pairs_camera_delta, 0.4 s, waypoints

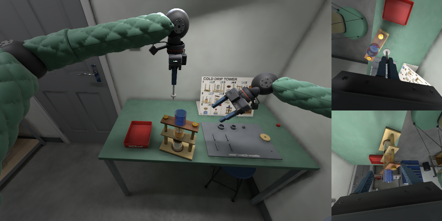R 248 10 601, -68 55 48, 14 75 -65, 78. L 37 -130 564, 1 77 64, 4 -64 77, 7. Base. Camera 686, 0 -77 -64

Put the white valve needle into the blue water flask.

R: position x=+0 y=+2 z=-6 rotation rx=-0.1 ry=+0.2 rz=-0.2 grip=+1 | L: position x=+25 y=+32 z=-39 rotation rx=+0.3 ry=+1.1 rz=-1.2 grip=-2 | base forward=+0 left=+1 turn_left=+0.0
